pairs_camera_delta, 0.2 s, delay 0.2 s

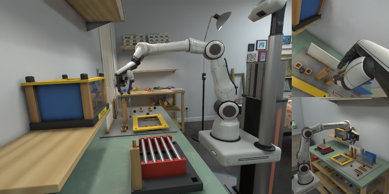R -134 -35 930, 5 98 17, -100 6 -6, 11, tips 22 43 177, 22 89 178, 9 62 106, -14 57 94, -30 55 85. Base. Camera 342, -5 -98 -18

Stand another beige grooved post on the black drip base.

position x=-12 y=+20 z=+37 rotation rx=+0.3 ry=+0.1 rz=+0.3 grip=+1 thumb thumb_x=+0 thumb_y=+0 thumb_z=+0 index index_x=+0 index_y=+0 index_z=+0 middle middle_x=+0 middle_y=+0 middle_z=+0 ring ring_x=+0 ring_y=+0 ring_z=+0 little little_x=+0 little_y=+0 little_z=+0 | base forward=+0 left=+0 turn_left=+0.0
